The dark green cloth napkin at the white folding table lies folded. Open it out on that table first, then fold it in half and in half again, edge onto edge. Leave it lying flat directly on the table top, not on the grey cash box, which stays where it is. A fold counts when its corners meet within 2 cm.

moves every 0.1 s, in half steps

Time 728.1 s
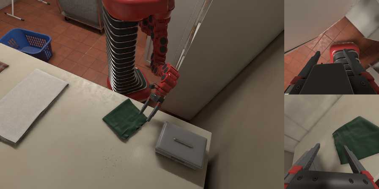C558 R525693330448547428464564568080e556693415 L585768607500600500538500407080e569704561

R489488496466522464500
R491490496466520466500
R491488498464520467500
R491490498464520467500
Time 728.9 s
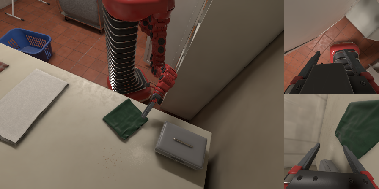C558 R523691329448540424506590543080e557697417 L585768607500600500538500407080e569704561

R496496501469516461500
R498496500469516461500
R498496500469516461500
R498496500469518459500
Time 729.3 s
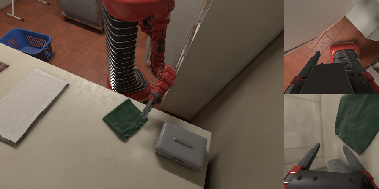C558 R523691329450538422528592527080e557699417 L585768607500600500538500407080e569704561

R498496502467518460500
R498498502467518462500
R501498504469516461500e518512508
R501498504469516461500
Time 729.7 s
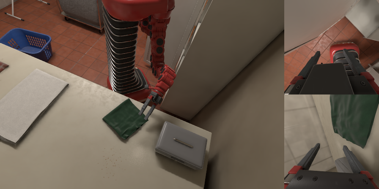C558 R523691329450535421545589510080e558701419 L585768607500600500538500407080e569704561

R501498504469516459500
R501498504467516462500
R501498504467518462500
R501500504469518461500
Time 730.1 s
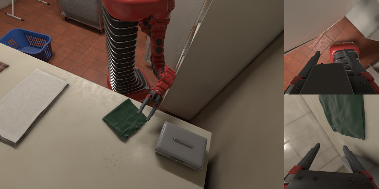C558 R524691329449531420565576489080e561702420 L585768607500600500538500407080e569704561

R499502504469518459500
R501504504469516459500
R501504504469516461500
R501506504467516462500
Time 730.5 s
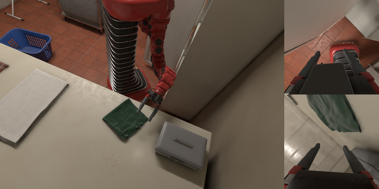C558 R524691330449529419577558472080e562704421 L585768607500600500538500407080e569704561

R503508505467514462500
R506516507466512462500
R508520509466510462500
R510526510464510463500
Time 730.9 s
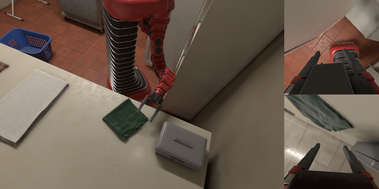C558 R526694331448525418584535458080e564708424 L585768607500600500538500407080e569704561

R510526510464510463500
R512532510464510463500
R512532510466510464500
R508522507474506475500
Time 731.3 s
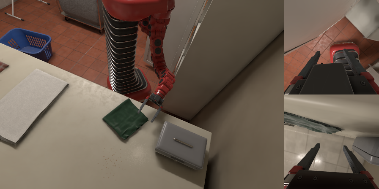C558 R528699332448519417585510449080e566714429 L585768607500600500538500407080e569704561

R503512505485504485500
hold
hold
hold
hold
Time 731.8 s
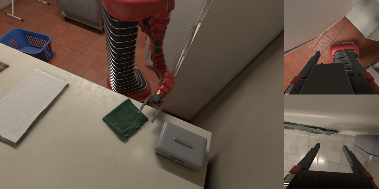C558 R528700332448518417585504448080e566716430 L585768607500600500538500407080e569704561

R493488497510496510496
R489476494521494522500
R486466493529492531496e495466475
R484464493534492536500
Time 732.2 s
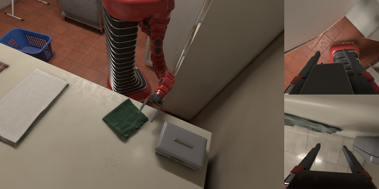C558 R527698332448520417586515450076e565713429 L585768607500600500538500407080e569704561

R486466493534490536496
R487468495536490537500
R489474496536490537496
R491480498534488538500
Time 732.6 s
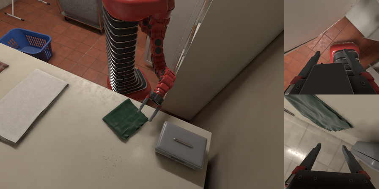C558 R525694331448525418582540460072e564708424 L585768607500600500538500407080e569704561

R496482499533488538496
R496488501532486536500
R496492501532486536496
R496494501533484538500
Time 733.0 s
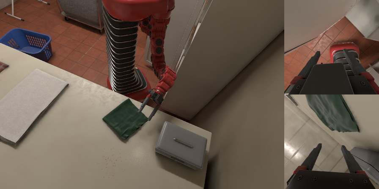C558 R525691330448529419575561474068e562705422 L585768607500600500538500407080e569704561

R498496500533484538496
R498498502533484538500
R498498502533484538496e501488494
R501498504533484538496
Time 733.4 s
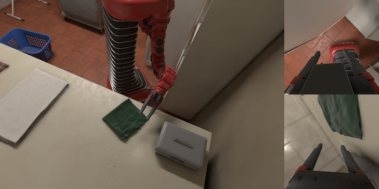C558 R525691330449532420562578492064e561703421 L585768607500600500538500407080e569704561

R500498502533484538500
R501498504531484539496
R501498504531486539496
R499500504531486539500
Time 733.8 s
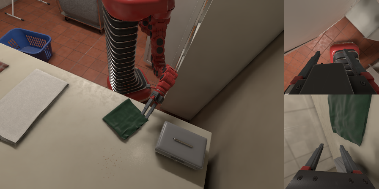C558 R526691330449535421547588509056e561701420 L585768607500600500538500407080e569704561

R501500504533486538496
R503500504533484538500
R501500504533484538496
R503502505533484538500
